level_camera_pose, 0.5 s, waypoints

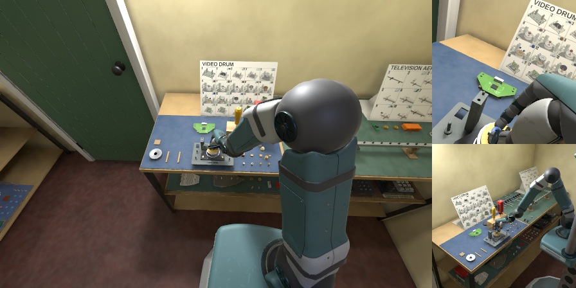R -22 642 474, -37 93 9, 5 -8 100, 0, tips 15 38 124, 16 57 125, 6 44 63. Base. Head 10 53. Camera 729, 0 80 60, 100 0 0
R494661369463593509505492600000t500500500i500500500m500500500 B500500500 E500500

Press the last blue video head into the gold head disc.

R494661369460591511508491599000t501508497i501493498 E499500
